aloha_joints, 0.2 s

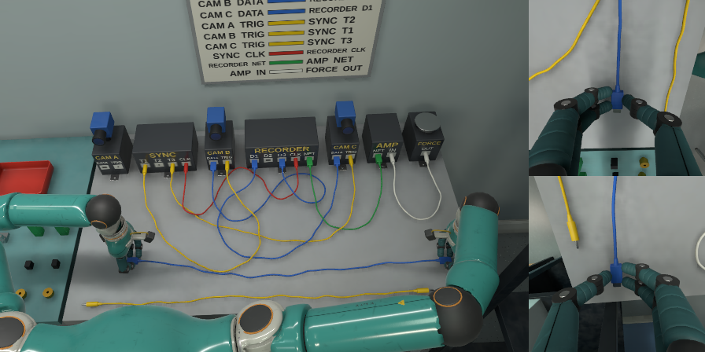R joints 96 124 -95 80 116 -71 -23, 328 -691 832, 0 0 -100, 100 -5 0, 12, tips 0 -15 145, 12 14 146, -12 14 146. L joints 104 57 -62 132 92 -96 92, 366 96 833, 0 0 -100, -100 9 0, 12, tips 0 16 145, 12 -14 146, -12 -13 146. Torso joints 351. Base. Camera -166 -252 1913, 58 0 -81, -4 -100 -3
[1.809, 1.003, -1.080, 2.309, 1.599, -1.678, 1.613, 0.10, 0.000, 0.016, 0.145, 0.012, -0.014, 0.146, -0.012, -0.013, 0.146, 1.674, 2.156, -1.652, 1.405, 2.029, -1.244, -0.399, 0.10, 0.000, -0.015, 0.145, 0.012, 0.014, 0.146, -0.012, 0.014, 0.146, 0.351, 0.000, 0.000, 0.000]

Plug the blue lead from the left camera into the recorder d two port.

[1.824, 0.998, -1.070, 2.300, 1.620, -1.688, 1.615, 0.00, 0.000, 0.006, 0.141, 0.012, -0.007, 0.144, -0.012, -0.006, 0.144, 1.676, 2.161, -1.631, 1.407, 2.022, -1.267, -0.392, 0.00, 0.000, -0.006, 0.140, 0.012, 0.007, 0.143, -0.012, 0.006, 0.143, 0.351, 0.000, 0.000, 0.000]
